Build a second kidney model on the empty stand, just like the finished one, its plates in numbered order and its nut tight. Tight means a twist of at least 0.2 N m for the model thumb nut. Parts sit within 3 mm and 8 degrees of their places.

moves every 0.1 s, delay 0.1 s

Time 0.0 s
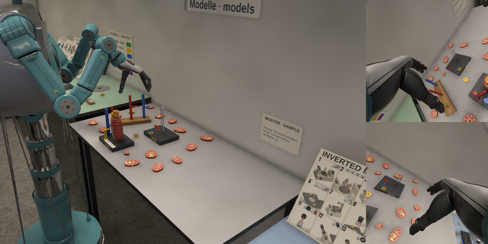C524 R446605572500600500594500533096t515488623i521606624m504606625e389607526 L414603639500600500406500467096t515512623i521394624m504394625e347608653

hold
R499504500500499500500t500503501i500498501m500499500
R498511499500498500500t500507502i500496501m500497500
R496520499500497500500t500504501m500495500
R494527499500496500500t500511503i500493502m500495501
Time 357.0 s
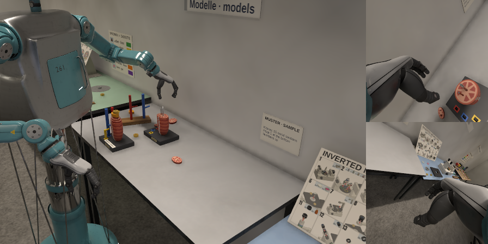C524 R423644446501600500597499475065t515507625i521587626m504587625e328585437 L479634637500600501404500472059t516489625i521414626m504416625e398581678

L507500529499517499500
L507501529499517499500
L507504530500516500500
L507508530500516500500
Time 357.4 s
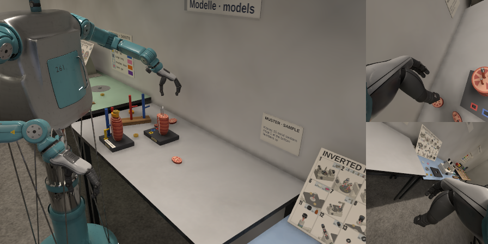C524 R423644446501600500597499475065t515507625i521587626m504587625e328585437 L482635650501600500400501497060t515491625i521415626m504415625e396566685

L505517530500516500500
L504526530500515499500
L502533528500513499500
L501537525500511499500
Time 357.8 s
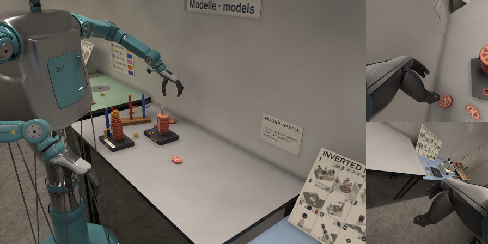C524 R423644446501600500597499475065t515507625i521587626m504587625e328585437 L484643663501600500402501519061t515491625i521415626m504415625e399561686

L501540520500509500500
L501541516500507500500
L501541510500505500500
L500539505501503500500
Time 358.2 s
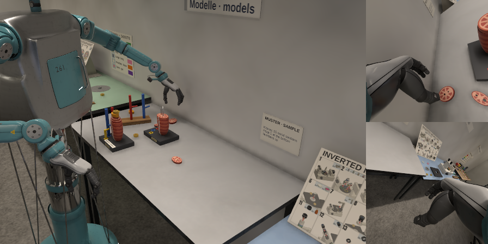C524 R423644446501600500597499475065t515507625i521587626m504587625e328585437 L484660671501600499405501530061t515491625i521415626m504415625e400579679

L500534502
L500529501
L500523500
L500518500
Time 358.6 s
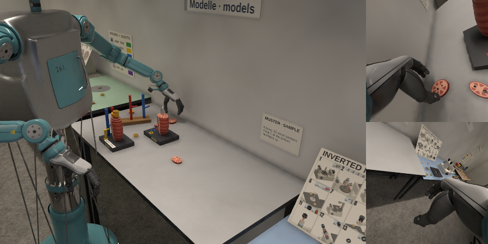C524 R423644446501600500597499475065t515507625i521587626m504587625e328585437 L484674671501600500405501532061t515491625i521415626m504415625e402590671

L500512500
L499507500
L500503501
hold
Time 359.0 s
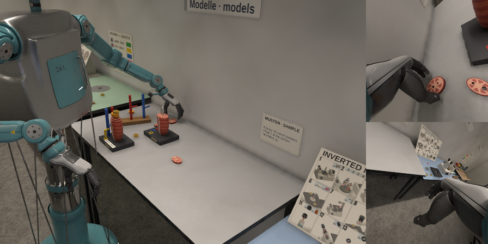C524 R423644446501600500597499475065t515507625i521587626m504587625e328585437 L484678671501600500405501532061t515491625i521415626m504415625e403593668

L500500500
hold
L500501500
L501503500500501500500t500497500m500501500
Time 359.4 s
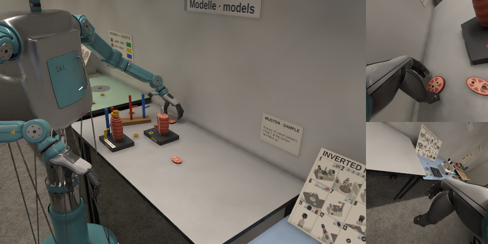C524 R423644446501600500597499475065t515507625i521587626m504587625e328585437 L484679672501600500405501532061t515491625i521415626m504415625e403593668

L502505499t500499500
L501507499500501500500t500497500
L500508500t500501500i500501500
L500508500
